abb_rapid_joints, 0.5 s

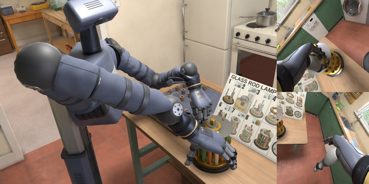R joints 7 136 -21 133 89 -22 48, 414 -373 339, 0 0 -100, 100 0 0, 96, tips 15 -12 123, 21 106 124, 4 106 125, -13 107 122, -28 104 102. L joints 39 21 -42 114 -126 86 172, 450 5 205, 0 0 -100, -36 93 0, 16, tips 15 -29 125, 24 -60 126, 6 -59 125, -10 -40 66, -21 -39 59. Torso joints 775. Base. Camera 287 -917 892, -8 87 -49, 99 3 -11
T_ROB_R: MoveAbsJ [6.7,135.8,-21.2,132.6,88.7,-22.2,47.7], vmax, fine, tool0;
T_ROB_R: g_MoveTo 96.0;
T_ROB_R: Set_thumb [14.9,-12.0,123.1];
T_ROB_R: Set_index [21.1,105.6,124.2];
T_ROB_R: Set_middle [3.9,106.2,125.3];
T_ROB_R: Set_ring [-12.6,106.7,121.6];
T_ROB_R: Set_little [-28.2,104.4,102.2];
T_ROB_L: MoveAbsJ [38.8,21.1,-42.3,114.3,-125.6,86.4,172.4], vmax, fine, tool0;
T_ROB_L: g_MoveTo 16.0;
T_ROB_L: Set_thumb [15.2,-28.8,124.6];
T_ROB_L: Set_index [23.9,-59.9,125.7];
T_ROB_L: Set_middle [6.2,-59.5,125.3];
T_ROB_L: Set_ring [-10.0,-40.2,66.0];
T_ROB_L: Set_little [-21.2,-38.5,59.2];
Set_torso [775.3];
Set_base [0.0,0.0,0.0];

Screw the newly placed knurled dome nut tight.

T_ROB_L: MoveAbsJ [38.8,21.2,-42.3,114.3,-125.6,86.4,172.4], vmax, fine, tool0;
T_ROB_L: g_MoveTo 0.0;
T_ROB_L: Set_thumb [16.2,-47.4,119.1];
T_ROB_L: Set_index [22.7,-51.7,122.3];
T_ROB_L: Set_middle [5.4,-51.6,121.0];
T_ROB_L: Set_ring [-9.9,-40.2,61.0];
T_ROB_L: Set_little [-20.0,-38.9,54.5];
